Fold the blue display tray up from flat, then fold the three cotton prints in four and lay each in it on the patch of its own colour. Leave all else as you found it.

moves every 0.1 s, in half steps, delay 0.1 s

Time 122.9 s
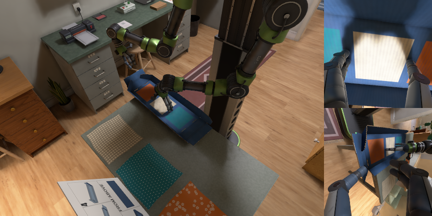C550 R438701513549567444543425450052t500465645i512534647m488534647e499667508 L488733451501600500432501573126t500576646i512429647m488429647e584670419

L525514468500494500500
L533514462501494502500m500499500
L536514456501492502500i500499500
L539514454500490500500m500499500
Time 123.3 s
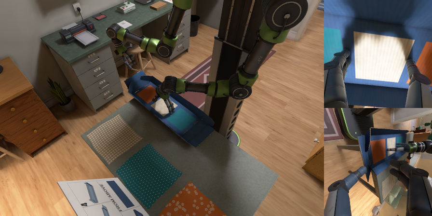C550 R438701513549567444543425449052t500465645i512534647m488534647e499667508 L491733446500600500430500572126t500575646i512428647m488428647e588671418

L541514452500490500500i500499500m500499500
L541514449500488500500i500499500m500499500
L541514449502488499500
L542514451502490499500i500499500m500499500
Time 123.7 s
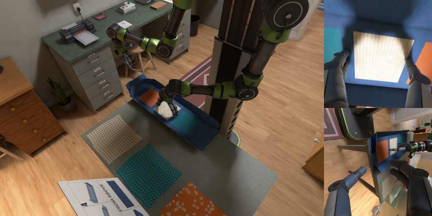C550 R438701512549567444543425450052t500465645i512534647m488534647e499667508 L496733439500600499427500568126t500574646i512428647m488427647e594671417

L539514454502490499500t500496501i500498500
L538514455500490500500m500498500
L534514460500490500500
L531514466t500497501
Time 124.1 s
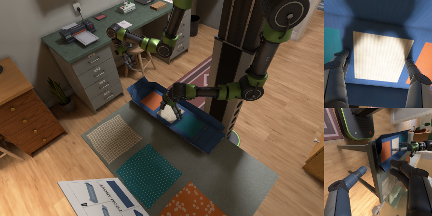C550 R438701513549567444543425450052t500465645i512534647m488534647e499667508 L501733433500600500424500565126t500573646i512427647m488426647e600672416

L526514472500492500500i500499499m500499499
L520514480t500498501
Li500498499
L511514491
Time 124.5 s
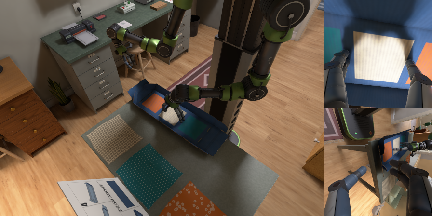C550 R438701513549567444543425450052t500465645i512534647m488534647e499667508 L503733430500600499423501563126t500574645i512427647m488427647e603672416

Lt500498502m500498499
hold
Li500497499
hold
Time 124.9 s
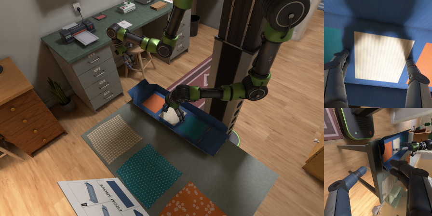C550 R438701513549567444543425450052t500465645i512534647m488534647e499667508 L503733429500600500423500563126t500575646i512427647m488426646e603671416

R502494499 L507510496t500497501
R502482499e498482501 L507496496e503482500
R502464499e498464501 L507478496e503464500
R502444499e497448500 L505454496i500498499e503448500
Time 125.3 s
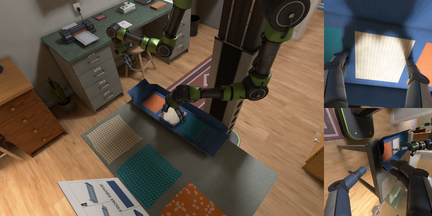C550 R438698512549567444543425449052t500465645i512534647m488534647e499665508 L504732429500600500422501563126t500573646i512425646m488425646e604670416

R503432500e496442501 L503436497t500499500i500501500m500500501e500442500
R504432502e497442500 L503432500t500501499e500442500
R504436502e497442500 L503436500t500502499m500501501e500442500
R503446500e500442500 L501446502t500502499e497442500
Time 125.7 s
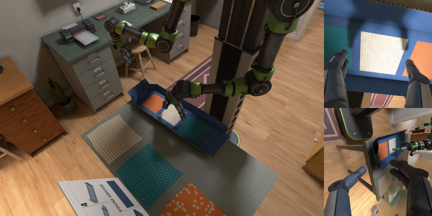C550 R438688512549567444544425449052t500465645i512534647m488534647e499656508 L504723429500600500422500562126t500574646i512426646m488425647e604661416

R502460499e502448499 L503460500m500501500e497448500
hold
hold
hold
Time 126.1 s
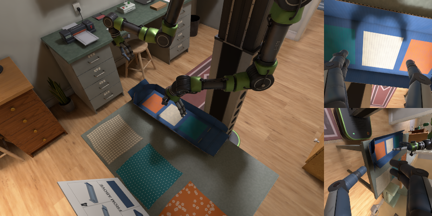C550 R438684512549567444543425449052t500465645i512534647m488534647e499650508 L504718429500600500422501562126t500575645i512426646m488426647e604654416

hold
hold
B494503501
B483509501
L506498500 B470517502
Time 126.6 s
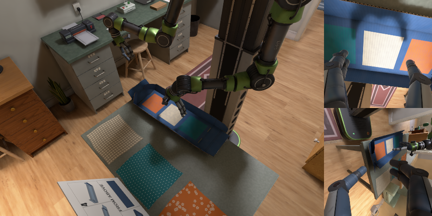C550 R440684513549566444543425449052t500465645i512534647m488534647e502650509 L506718429501600500422501562126t500575645i512426646m488426647e607654417

B460523503
B452527504
B447529505
B446530505
